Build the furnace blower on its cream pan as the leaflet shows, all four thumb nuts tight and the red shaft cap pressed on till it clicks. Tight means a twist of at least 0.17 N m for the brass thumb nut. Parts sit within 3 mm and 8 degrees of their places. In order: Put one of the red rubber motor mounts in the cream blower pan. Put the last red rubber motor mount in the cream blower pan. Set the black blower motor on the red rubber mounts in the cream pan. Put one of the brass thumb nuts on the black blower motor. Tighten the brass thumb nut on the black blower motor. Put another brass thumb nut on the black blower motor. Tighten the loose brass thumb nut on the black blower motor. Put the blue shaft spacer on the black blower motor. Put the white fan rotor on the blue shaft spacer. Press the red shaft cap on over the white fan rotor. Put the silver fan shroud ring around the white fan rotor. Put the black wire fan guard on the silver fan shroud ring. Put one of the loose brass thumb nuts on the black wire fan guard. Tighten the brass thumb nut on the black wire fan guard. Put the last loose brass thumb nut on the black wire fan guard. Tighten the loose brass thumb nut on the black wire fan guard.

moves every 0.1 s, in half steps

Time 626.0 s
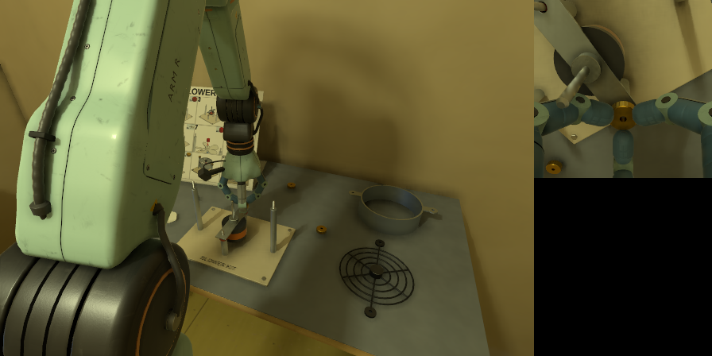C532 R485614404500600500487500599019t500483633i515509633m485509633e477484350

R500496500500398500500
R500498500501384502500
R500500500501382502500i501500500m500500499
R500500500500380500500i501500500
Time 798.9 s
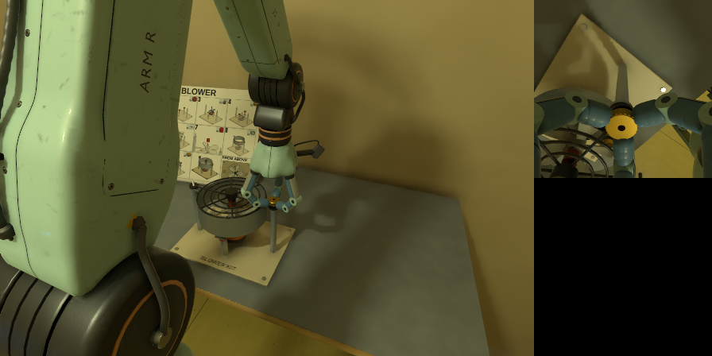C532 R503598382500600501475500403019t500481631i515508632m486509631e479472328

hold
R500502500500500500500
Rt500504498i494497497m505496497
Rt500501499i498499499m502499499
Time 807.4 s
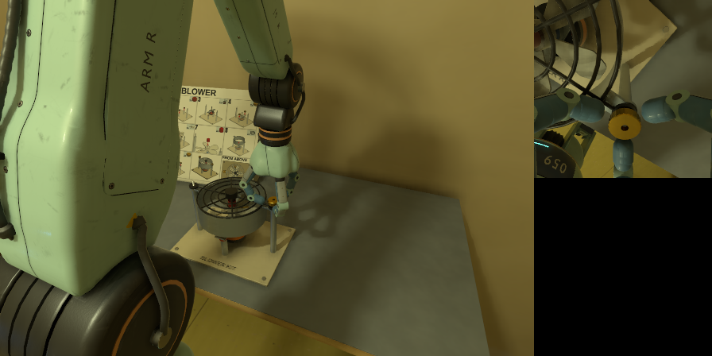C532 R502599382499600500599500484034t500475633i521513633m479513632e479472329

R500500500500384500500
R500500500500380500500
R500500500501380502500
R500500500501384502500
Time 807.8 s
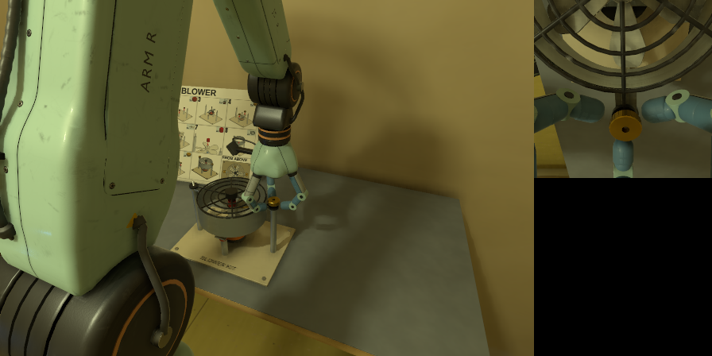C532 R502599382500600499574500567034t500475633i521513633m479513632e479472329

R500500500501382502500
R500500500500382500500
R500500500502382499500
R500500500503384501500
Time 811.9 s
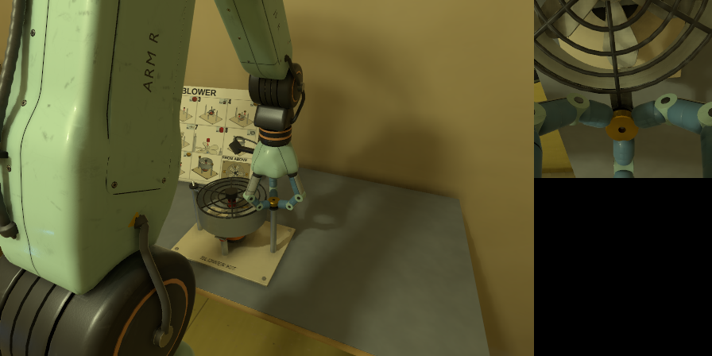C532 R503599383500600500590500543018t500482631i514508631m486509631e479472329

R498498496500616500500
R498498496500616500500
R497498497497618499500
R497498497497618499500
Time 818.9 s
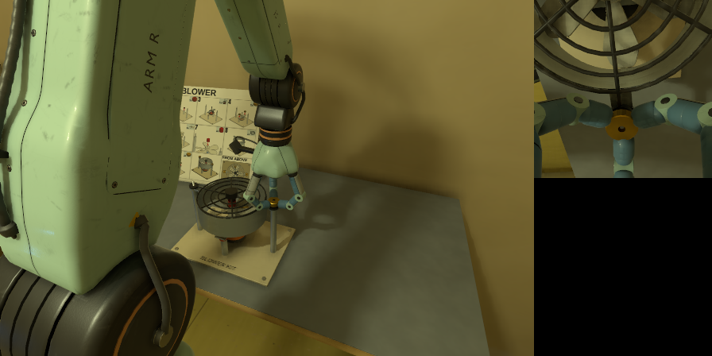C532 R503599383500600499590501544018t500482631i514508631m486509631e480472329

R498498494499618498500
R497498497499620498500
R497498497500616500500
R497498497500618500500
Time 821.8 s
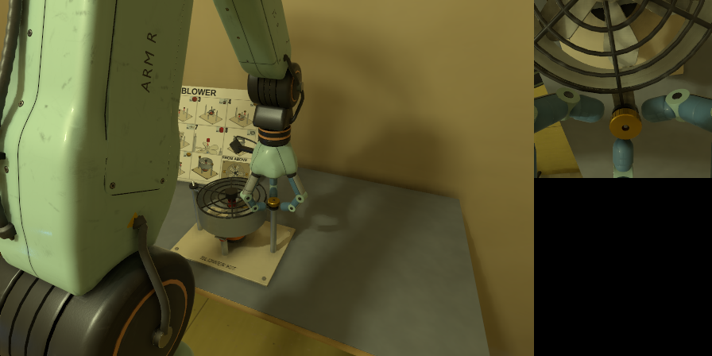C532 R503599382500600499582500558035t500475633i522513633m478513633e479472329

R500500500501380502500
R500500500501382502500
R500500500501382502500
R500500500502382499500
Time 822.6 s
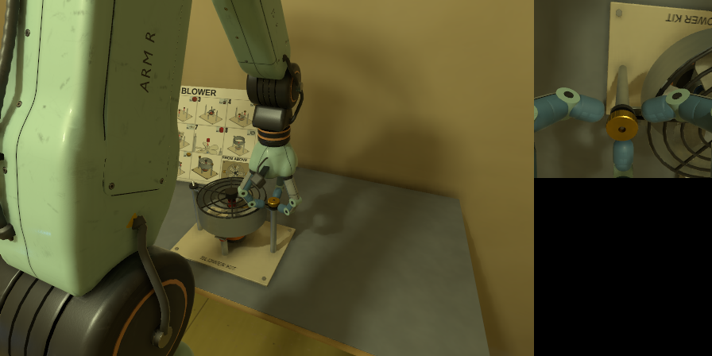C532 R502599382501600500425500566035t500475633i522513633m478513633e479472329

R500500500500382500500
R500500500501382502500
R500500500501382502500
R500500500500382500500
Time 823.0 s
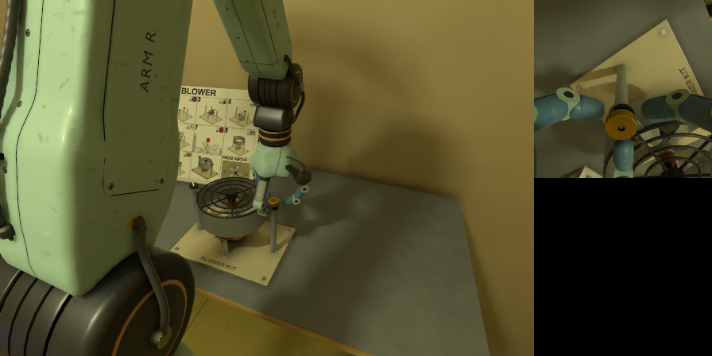C532 R502599382500600501401500483035t500475633i522513633m478513633e479472329

R500500500502384499500
R500500500502400499500
R499500498500420500500
R499500498500454500500
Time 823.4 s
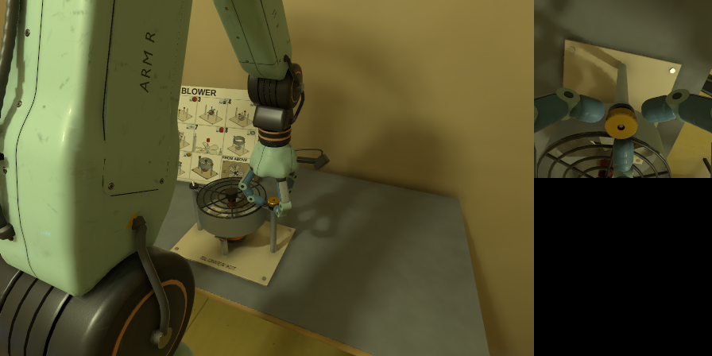C532 R502599382500600501440500420035t500475633i522513633m478513633e479472329

hold
R500500500500498500500
hold
Rt500506500i495497500m505497500
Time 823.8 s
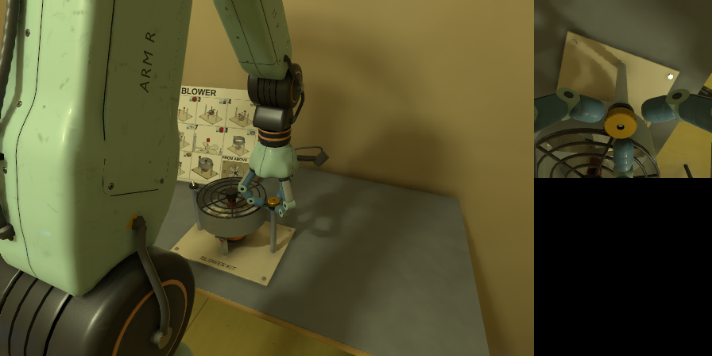C532 R502599382500600501446500416034t500475633i522513633m478513633e479472328

Rt500502499i497499499m503498498
Rt500508496i489494494m511493493
Rt500503500i496498500m504497500
R500500500500506500500t500498501
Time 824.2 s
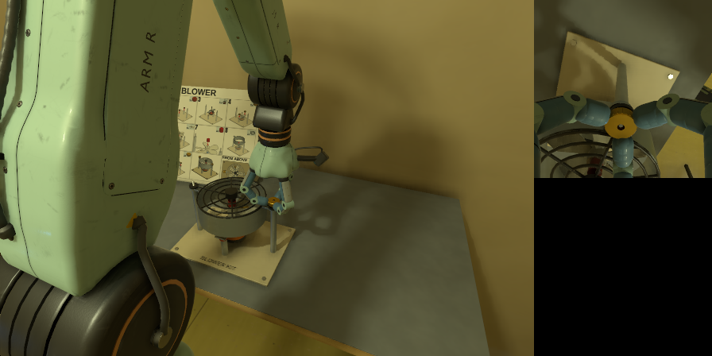C532 R502599382500600501445500416021t500480632i515509631m485509631e479472329

R500498500500524500500t500501499i497498499m503499499
R500500500500546500500t500510494i487492490m513493490
R500500500500568500500t500517489i480488481m520488481
R500500500500580500500t500516489i479489481m520488481
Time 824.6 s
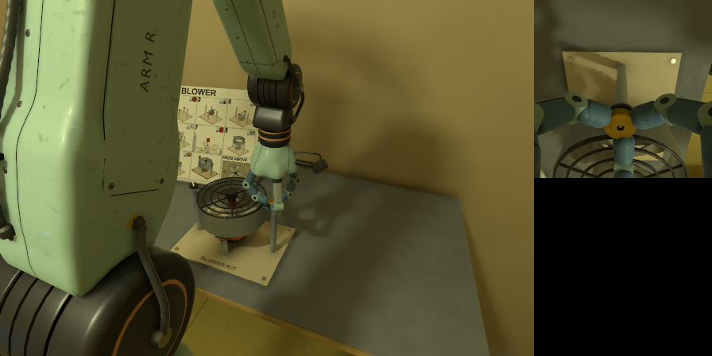C532 R502599382500600501417500445018t500481630i514508630m486509630e479472328

R500498500500584500500t500515490i480489483m520488483
R502498499498584501500
R502496499498586501500
R502496499500586500500i481489484
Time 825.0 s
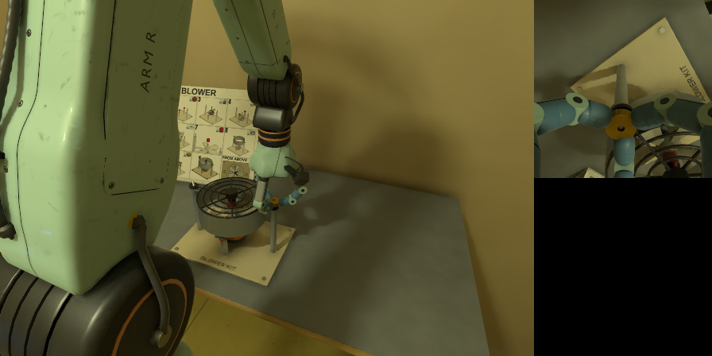C532 R502599383500600500400500506018t500482630i514508630m486509630e479472329

R501498497499586498500
R501498497500586500500
R501498497500586500500t500513491i481490484m518487484
R501498497498586501500
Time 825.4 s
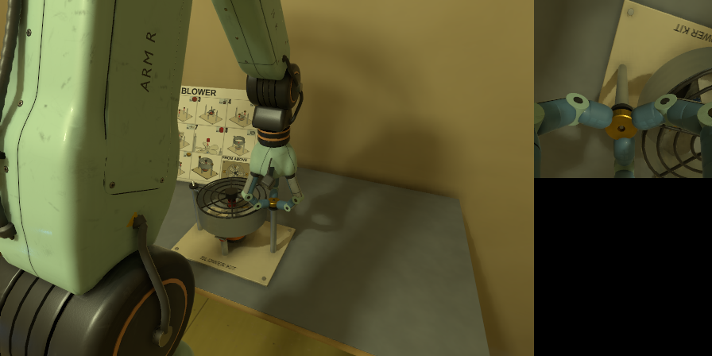C532 R502599383501600500424501565018t500482630i513508630m486509630e479472329

R500498496498584501500
R500498496500586500500
R500498496500586500500t500512492i482489485m518488485
R500496496500584500500
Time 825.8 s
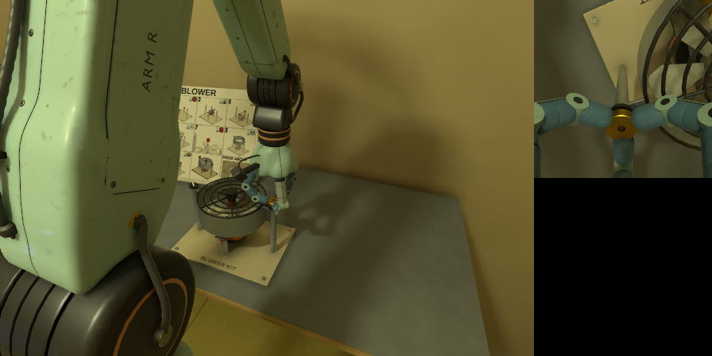C532 R503599383501600500479500598018t500482630i513509630m486509630e479472329

R500498496500586500500
R500498496500586500500
R498498494500584500500
R498498494500586500500
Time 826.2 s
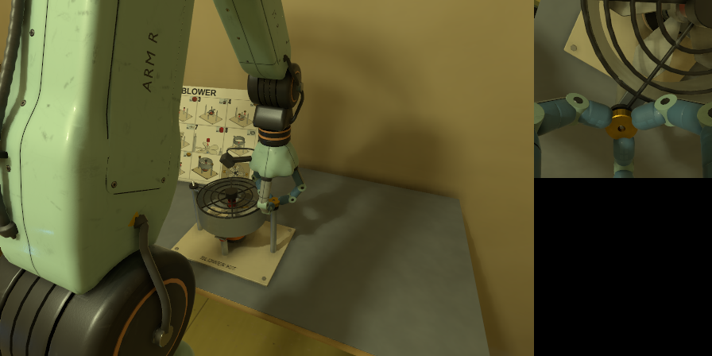C532 R503599383501600500543500590018t500482630i514508630m486509630e479472329

R498498494500586500500
R498498494498584501500
R498498494498586501500
R498498494500586500500
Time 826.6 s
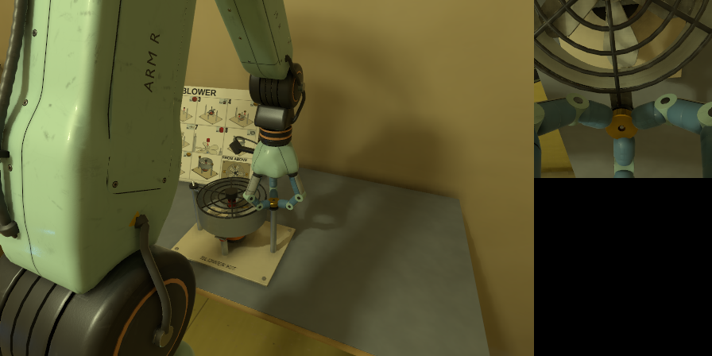C532 R503599383500600499589501546018t500482630i514508630m486509630e480472329

R496496495500586500500
R497496497500586500500i481491485
R497498497499586498500
R497498497499584498500
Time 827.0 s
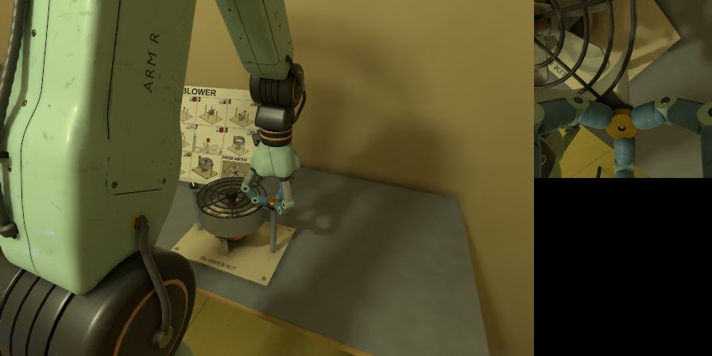C532 R503599383500600499599500483018t500482630i514508630m487510630e480472329

R497496497500584500500
R497496497500588500500
R497498497499586498500
R497498499499586498500
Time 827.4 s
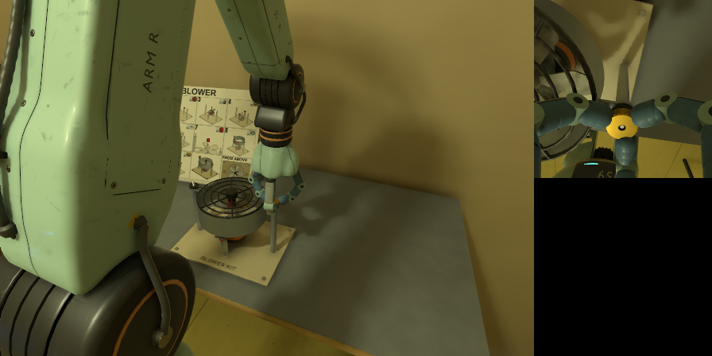C532 R503599382500600500569500427018t500482630i516507630m488510630e480472329

R497496499500586500500i479493485m515487486
R497496499500584500500
R497498499500564500500
R497498499499542498500i480494485m512483486
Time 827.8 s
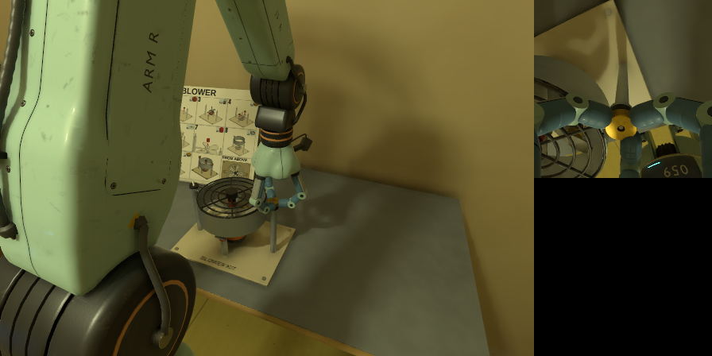C532 R503599382499600501522501402017t500482630i514506630m491513630e480472329

R497496499499530498500
R498500501500492500500i480496486m510481487
hold
hold
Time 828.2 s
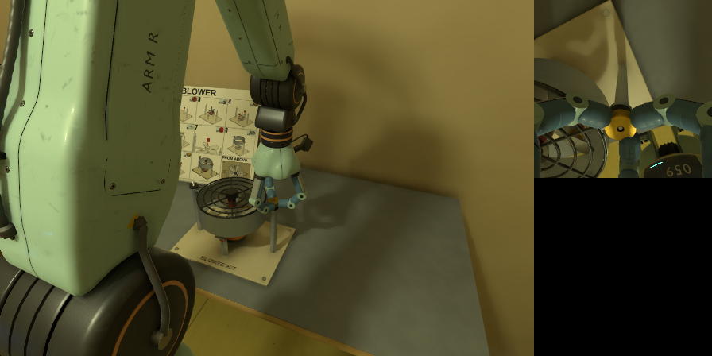C532 R503599382499600501523501403017t500482630i513508630m490512630e480472329

Rm510481486
hold
R498500501500506500500
R498500501500526500500m510480486
R498500501500546500500
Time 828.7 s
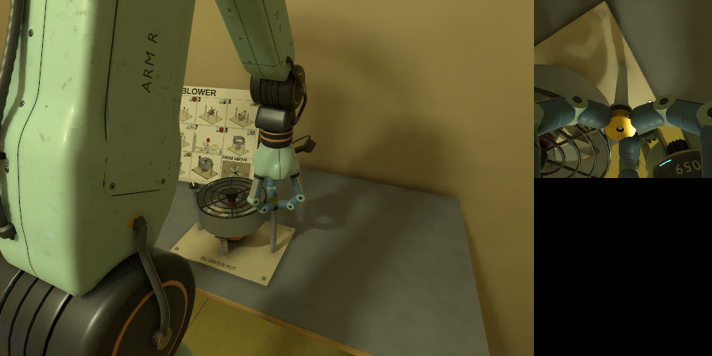C532 R503599382499600501510501401017t500481630i513507630m490512630e480472329

R498498501500552500500
R498498501500548500500
R498500501500528500500i481496487m509479486
hold
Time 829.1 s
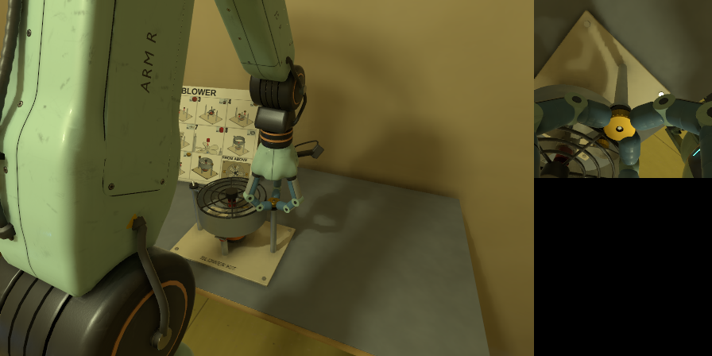C532 R503599382499600501484501401017t500481630i513507630m490512630e480472329

hold
Rt500509494i488496492m507485491
Rt500502499i496499499m502496499
Rt500499500i501501500m499501500
Rt500497500i502502500m497501500
Rt500494500i505504500m492502500
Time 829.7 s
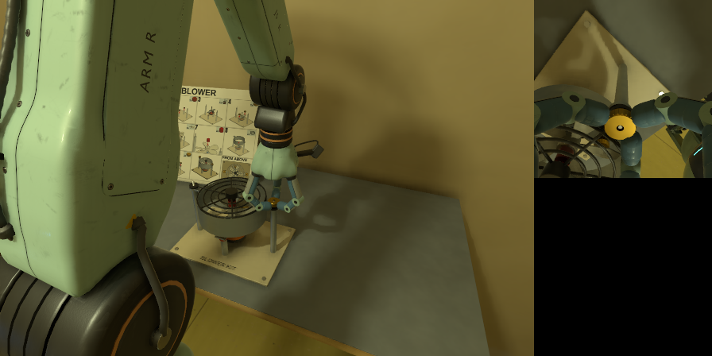C532 R503599382499600501484501401022t500479631i516508630m489514630e480472328

Rt500493501i507505501m490502501
Rt500497502i507505502m489500502
Ri504503502m494499502
hold
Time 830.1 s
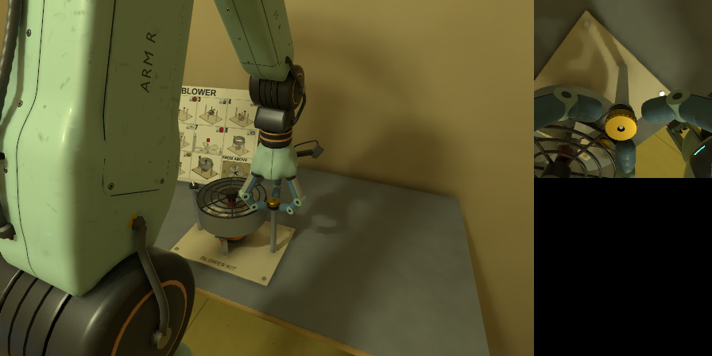C532 R503599382499600501484501401036t500473632i522513632m478514632e480472329

Rm500499501
R500496500t500499500i501501500m499500500
R496478502499496498500
R489458505499490498500
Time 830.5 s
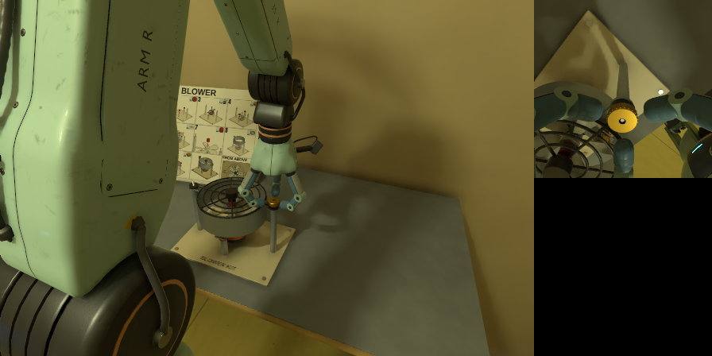C532 R502596383500600501486501401038t500473633i523514632m477514632e479471327

R470446511500476500500m499500500
R447444518500458500500
R427460527500442500500
R411480531498430501500
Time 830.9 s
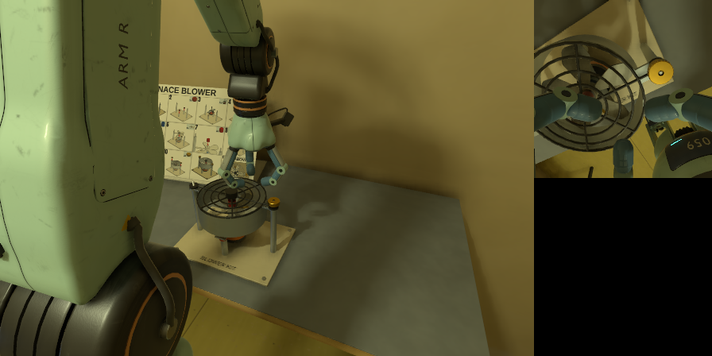C532 R489586387501600501521501402039t500473633i524514632m477514632e474469321

R405498533498426501500
R404508534501424502500
R403516532501424502500
R405520531501426502500
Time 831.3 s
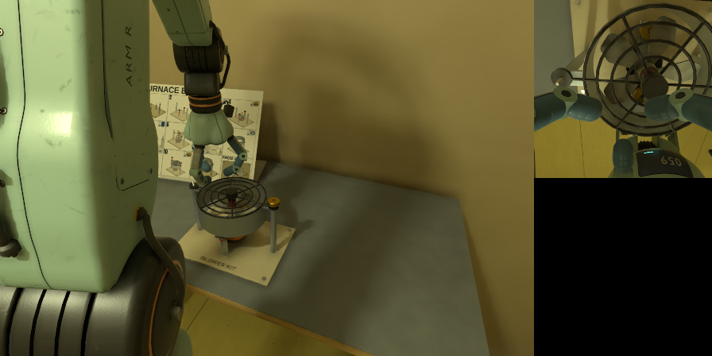C532 R468588394501600500570500429039t500473633i524514632m476514632e470470326

R405522531501426502500
R407524531501426502500
R405524533501424502500
R405524533499424503500
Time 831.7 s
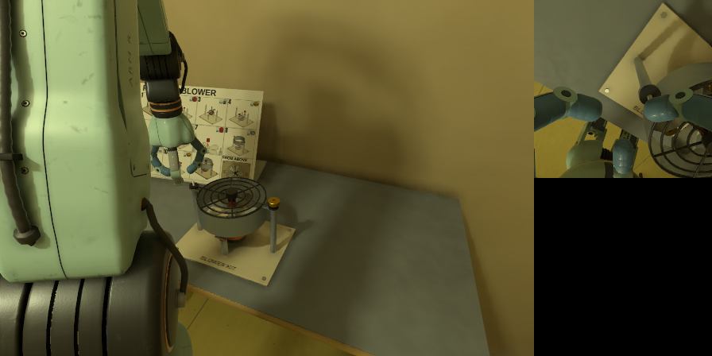C532 R447592400501600500598499479039t500473633i524514632m476514632e464473335

R404524534499426503500
R405522533501428502500
R407522531501426502500
R407524531501426502500
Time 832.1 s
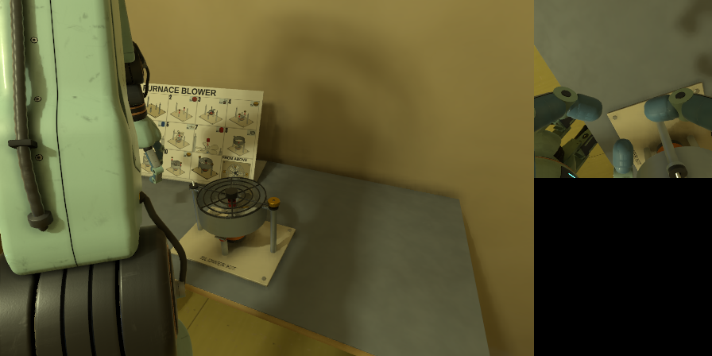C532 R426597407501600500594499534039t500473633i524514632m476514632e454479344

R405526533501426502500
R407528532501428502500
R411532531501430502500
R413542530501430502500
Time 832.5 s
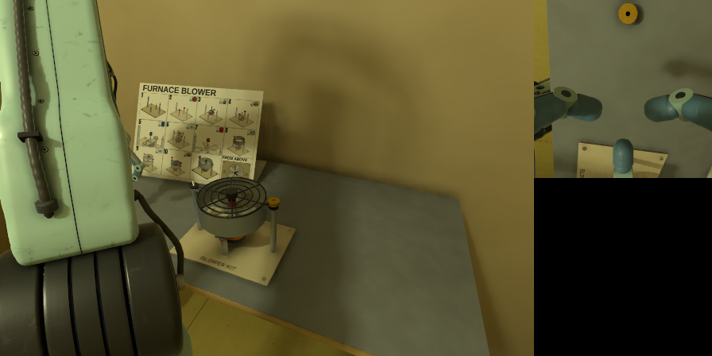C532 R406603414501600500562499578039t500473633i524514632m476514632e443488353

R420554527501436502500
R429564523499444503500
R445574519501456502500
R462578514501470502500
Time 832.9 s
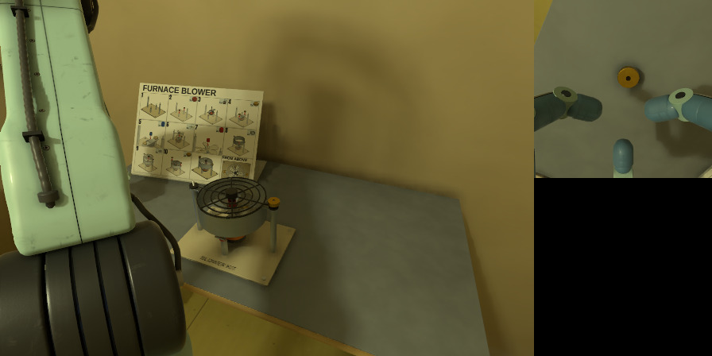C532 R392618419501600500528500596039t500473633i524514632m476514632e432501361

R479566507501484502500
R491550504501492502500
R498528501
hold
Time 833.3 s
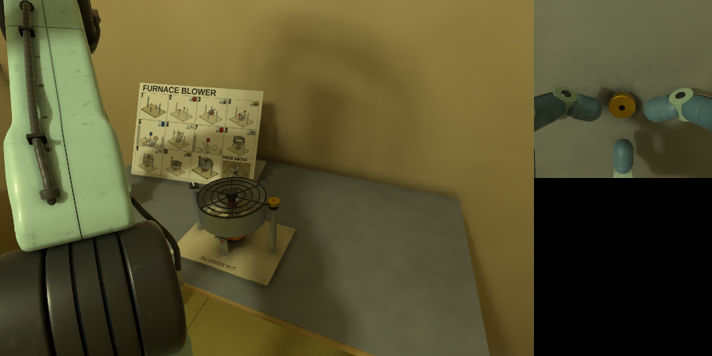C532 R390627419500600500522500597039t500473633i524514632m476514632e428509365

hold
hold
R500502500
R500506500
R499508498
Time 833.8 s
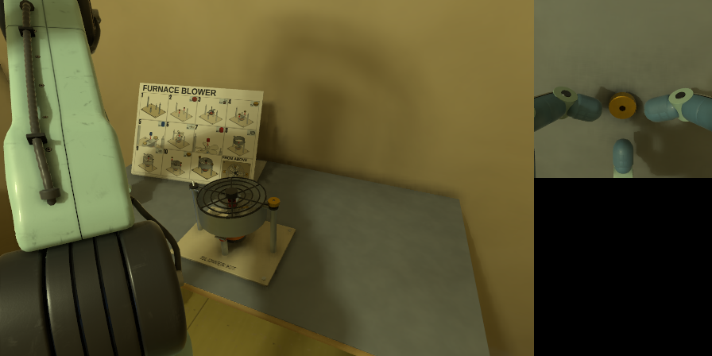C532 R390627419500600500523500597039t500473633i524514632m476514632e428509365

R499510498501502502500
R499510498
R500510500
R500510500
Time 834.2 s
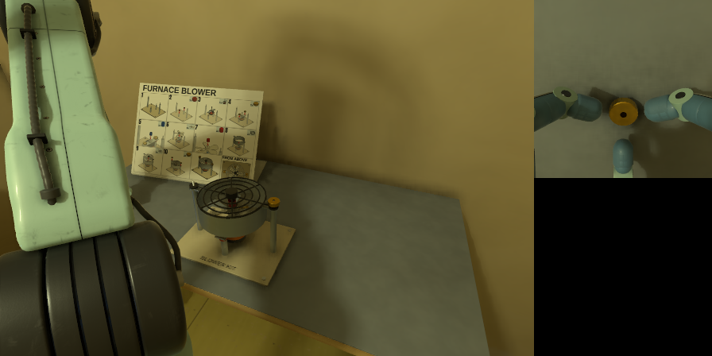C532 R390629419499600500523500597039t500473633i524514632m476514632e428510366

R500512500
R500512500
R500510500
R500510500
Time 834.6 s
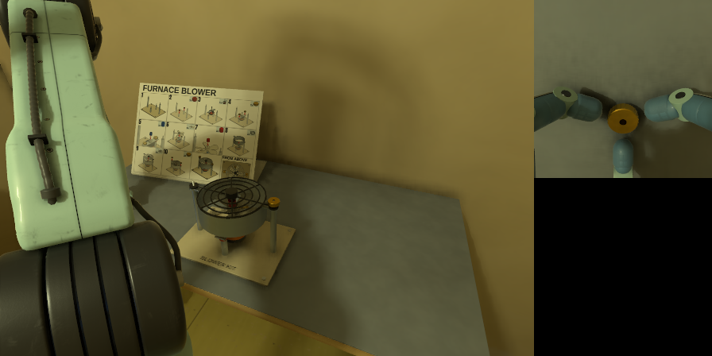C532 R390632419499600500523500597039t500473633i524514632m476514632e428512367

R500508500
R500506500
R500504500
R500504500
